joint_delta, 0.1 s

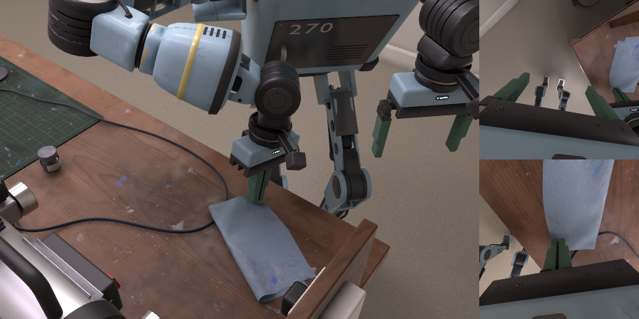R joints 136 44 -114 123 -99 80 -133, 448 -213 788, 10 -15 -98, 53 -83 18, 3. L joints 131 16 -85 93 -82 97 -102, 498 26 922, 0 0 -100, 0 -100 0, 110. Torso joints 310. Camera 1017 -307 1406, -73 8 -68, 11 99 0

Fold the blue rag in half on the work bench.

R508493518472528506499503
